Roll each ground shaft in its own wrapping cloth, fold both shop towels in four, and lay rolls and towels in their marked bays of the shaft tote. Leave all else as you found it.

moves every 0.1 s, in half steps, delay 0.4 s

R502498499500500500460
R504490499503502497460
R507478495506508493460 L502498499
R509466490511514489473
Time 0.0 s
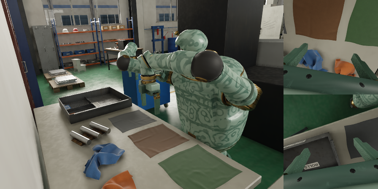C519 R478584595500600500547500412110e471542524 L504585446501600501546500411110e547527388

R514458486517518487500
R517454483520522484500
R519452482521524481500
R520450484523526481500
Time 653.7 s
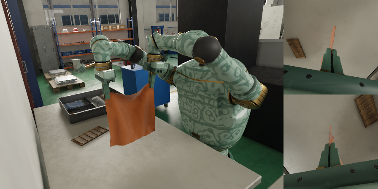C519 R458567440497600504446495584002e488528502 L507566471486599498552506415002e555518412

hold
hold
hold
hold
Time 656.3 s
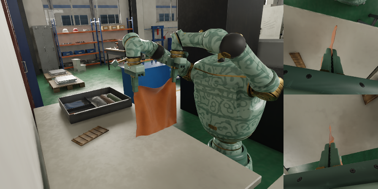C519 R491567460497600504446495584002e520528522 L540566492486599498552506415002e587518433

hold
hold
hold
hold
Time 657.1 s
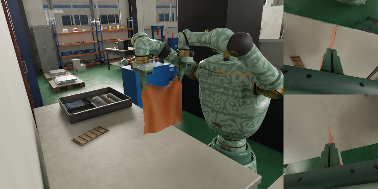C519 R498567465497600504446495584002e528528527 L547566496486599498552506415002e594518438

hold
hold
hold
hold
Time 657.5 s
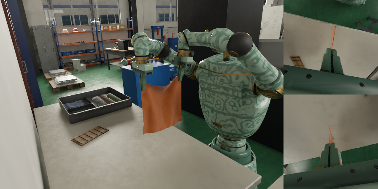C519 R497567465498600505446495584002e527528527 L547566496486599498552506415002e594518437

hold
hold
hold
hold
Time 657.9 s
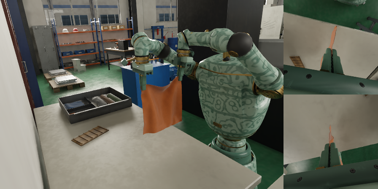C519 R497567465498600505446495584002e527528527 L546566496486599498552506415002e594518437

hold
hold
hold
hold
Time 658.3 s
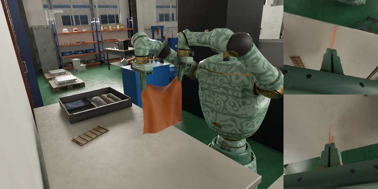C519 R497567465498600505446495584002e527528527 L546566496486599498552506415002e594518437

hold
hold
hold
hold
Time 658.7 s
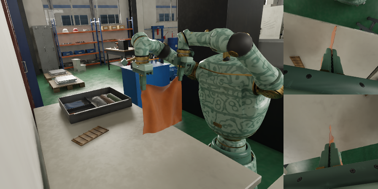C519 R497567465498600505446495584002e527528527 L546566496486599498552506415002e594518437

hold
R504508500 L505508502
R506518500 L508520503
R508530499497500499500 L511532502497498499500
R511538496 L516538498
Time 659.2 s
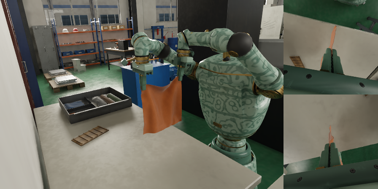C519 R497567465498600505446495584002e527528527 L547566496486599498552506415002e594518437

R514542492497498497500 L520542497497500497500
R515540488 L521542492
R516540485497500497500 L520540490497498497500
R517536483 L518534485
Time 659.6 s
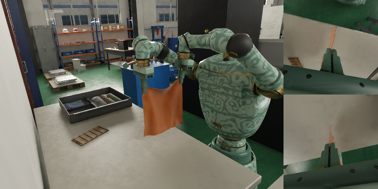C519 R499572464498600504446496584002e525530529 L548571496486599497552505415002e594519437

R519532478495500498500 L519532478497498497500
R523528470 L523530470497498497500
R525528465495500498500 L525528465495500498500
R525526460 L527526460495500498500
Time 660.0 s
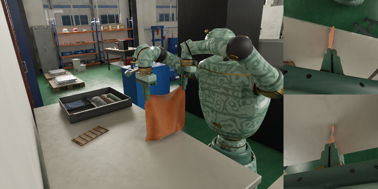C519 R502581462500600502446498584002e522534530 L552580494488599495553502415002e593521434

R524526461495500498500 L528526461e510512466
R524526463 L526526462497498497500e509516467
R525526465497500497500 L523526465
R525528465 L523526465497500497500
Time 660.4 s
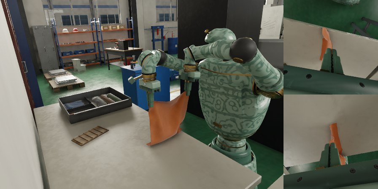C519 R506587455501600499446501584002e522538527 L556586488489599492553499415002e594523429

R523528465497500499500 L523528465497500497500
R524526467496500500500 L524528467
R524526467 L524526467497500499500
R523526465497500499500 L523526465497500499500
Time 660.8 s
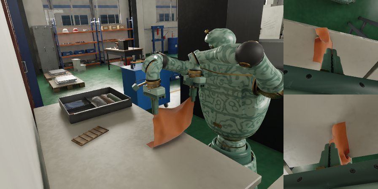C519 R511593447503600497446504584002e523543521 L561592480491599491554497416002e596525422

R527528464497498499500 L525528465497498497500
R527528464 L524528463
R527528464497500499500 L526528462497500499500
R528528461497500499500 L530528461496500500500
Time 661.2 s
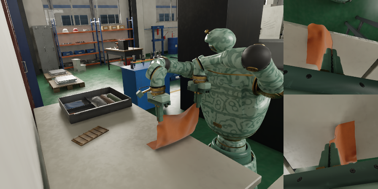C519 R516599440504600495446506584002e526547515 L566598472492599489554495416002e599528416

R526530462496500500500 L529528463e516524470
R521530466496500500500 L522530468497500497500e511528472
R513532478495500498500 L513534478497500497500
R508536488 L506536489495500498500
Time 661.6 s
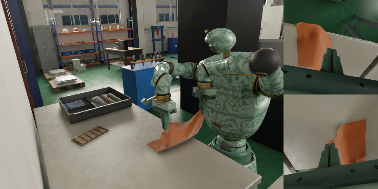C519 R521605432505600494446508584002e530551508 L571604464493599487554493416002e603531409

R502536499497500497500 L502536499495500498500
R499534503495500498500 L500532504497498497500
R498526505495500498500 L498526507497498499500
R498518505 L498520505497500499500
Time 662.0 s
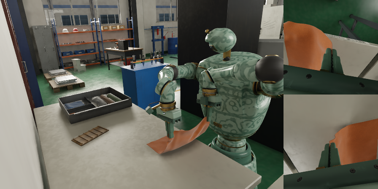C519 R525612426506599491446510583002e535557502 L575611458494599485554490417002e605536403

R500508504 L500510504
hold
hold
hold
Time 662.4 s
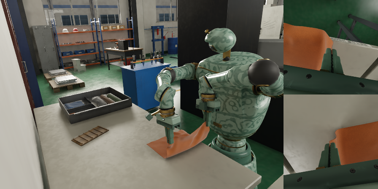C519 R524619426507599489446513583002e532561504 L575618459496598482555487417002e601540405

hold
hold
hold
hold
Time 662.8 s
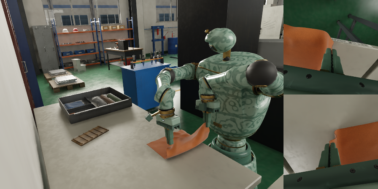C519 R524619426507599489446513583002e531561505 L575619459497598482554487417002e600540406

R497500508497500499500 L498500505
R491502514 L494502511497500499500
R485502523497500497500 L488502520495500498500
R484502525496500495500 L484502525495498498500
R481504529494500496500 L481504529495498498500
R480506531494500496500 L482506531
R481506533 L480506531495500498500
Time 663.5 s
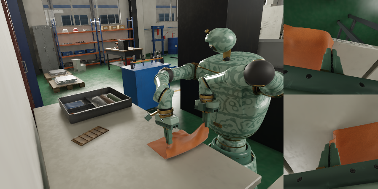C519 R523620428508599488446515583002e529561507 L574619461497598481554486417002e599540407

R482506532496500495500 L480508531495500498500
R482508532494500496500 L482508531494500496500e468510538
R480508531494500496500 L482510531494498496500
R480510531494500496500 L480510531495498498500
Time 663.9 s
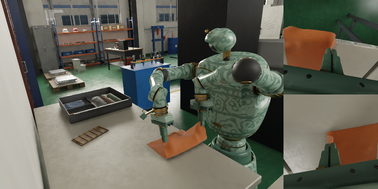C519 R519621434511598484447520582002e522562514 L570620467499597478555482418002e592539415

R480510531494500496500 L479510529495500498500
R483512528494500496500 L485510527495500498500
R487510522494500496500 L487510522495498498500
R492508518 L489506517
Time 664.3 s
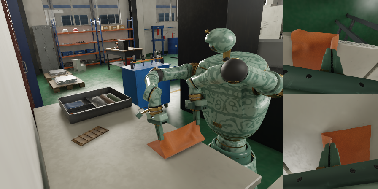C519 R515623441513597480447524582002e516564523 L565622473502596473555476420002e585541424

R494504513 L492504514497500499500
R496502506 L497502508
hold
hold
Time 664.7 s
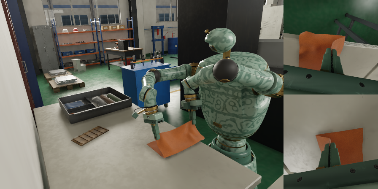C519 R511625446516596476448529581002e512567531 L562625478504595470555472421002e581542433

hold
hold
hold
hold
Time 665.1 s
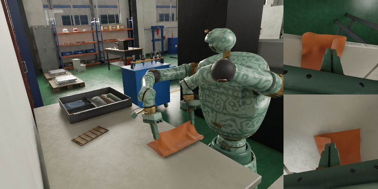C519 R510626447516596476448529580002e512567533 L561625480505595469555472421002e580542436

hold
hold
hold
hold
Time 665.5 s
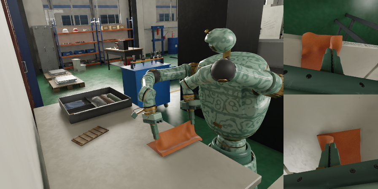C519 R510626447516596476448529581002e512567533 L561625480504595469555472421002e580542435

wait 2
R498500505497500497500 L498500507499500498500
R493502509494500496500 L494504513497500497500
R487506516492500495500 L490506519495500498500
R484508519490500495500 L489508521495498498500
R484510521489500494500 L489510521494498496500
R486512520489500494500 L486512520494500496500
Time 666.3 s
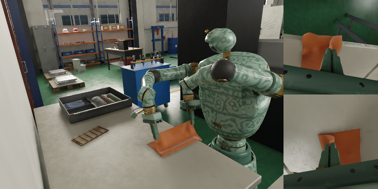C519 R510626448517595475449531580002e511567533 L561625480505595469554471421002e579542436

R486514518489500494500 L488514520494500496500
R488514518488500492500 L490514519494500496500
R491514514486500491500 L491514516492498497500
R492516512486500491500 L492516514492498497500e490522530
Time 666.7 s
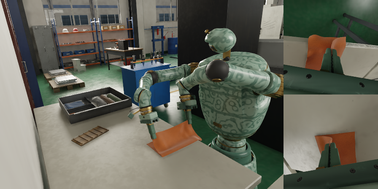C519 R507628452521592468450538578002e509571540 L558627485508593465554466423002e577544443

R492518512486500491500 L492518512492498495500e489532526
R493518509484500491500 L494518511492500495500e488540520
R495518508486500491500 L495518508492500497500e488552509
R497516508488500492500 L498516507494500496500e490556502
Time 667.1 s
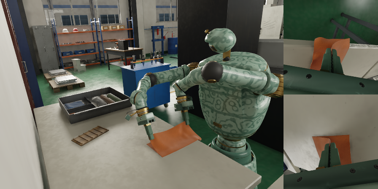C519 R504631455526588460452548574002e508576547 L556631488511591460554461426002e575547451

R499512503492500495500 L500514504e493548498
R501510502492500497500 L501510502497500499500e495538498
L500504500
L500500500498500501500
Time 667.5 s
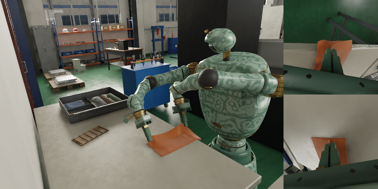C519 R503635457532581451456558568002e508582552 L554634490515588455553455428002e572555455

hold
hold
hold
R500500500500500500516 L502500499499500498516
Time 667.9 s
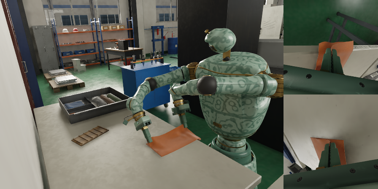C519 R502637457534578448457562565002e508586554 L554636491516587454552453429002e571563454

hold
hold
hold
hold
hold
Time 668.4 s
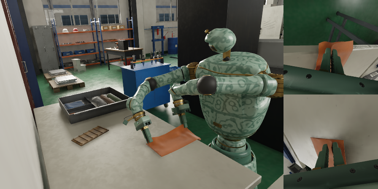C519 R502637457533578448457562566018e508586554 L554636491516587453552452429017e571563454

hold
R500494504 L500494504501500502500
R495488508 L498486507e500502500
R492480514503502501500 L496478512503500501500
R491476516504504500500 L497474514504504500500
R489472517507506502500 L497468514505506502500
R489468517511506502500 L497466514508510503500
R494468511514508503500 L497468510510512505500e502490482
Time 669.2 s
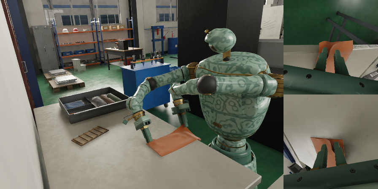C519 R502636458533578448457562566018e508585555 L554635491516587454552453429018e571563455

R498470507514510503500 L498470505512514504500e503496473
R502474506516512502500 L498472501512514504500e504500466
R504472505517512504500 L499472498512514504500e506496466
R507474506519512504500 L500474496515514505500
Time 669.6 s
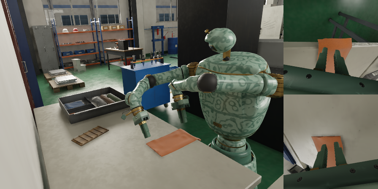C519 R499630461531581450459558570018e507580557 L553629494513589457550456425018e572559454

R507474508519512504500 L499474492515514505500
R510474509516512502500 L500476489514516503500
R512474510517512504500 L501476487512516504500
R512474510517512504500 L502476482513516506500
